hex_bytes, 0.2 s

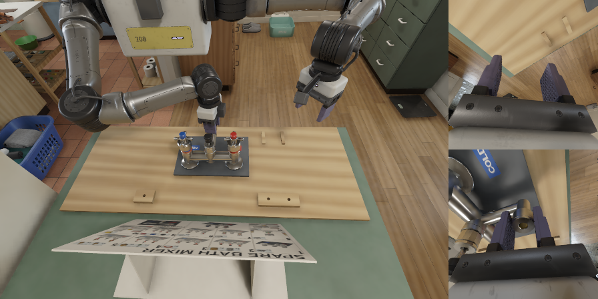R -66 533 529, 0 100 0, 24 0 97, 30. L 215 402 451, 0 100 0, -61 0 79, 60. Base. Camera 1485, -4 78 62, 100 5 0

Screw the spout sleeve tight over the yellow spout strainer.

8008008008008008008C58008008008008008005B9800800800
